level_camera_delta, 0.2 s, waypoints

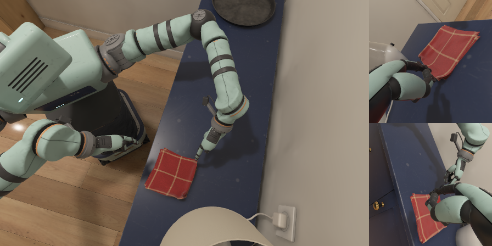R -172 588 119, 4 99 -13, 97 0 26, 0, tips 27 65 80, 24 92 102, 4 33 54. L 102 663 150, 5 100 -3, 48 0 88, 0, tips 28 -66 79, 24 -93 102, 4 -34 54. Camera 1525, 4 94 34, 100 -4 0

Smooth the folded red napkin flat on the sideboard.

R500500500500500500500t500501500i500500500m500500500 L500535495499500500500t500500500i499501500m500500500
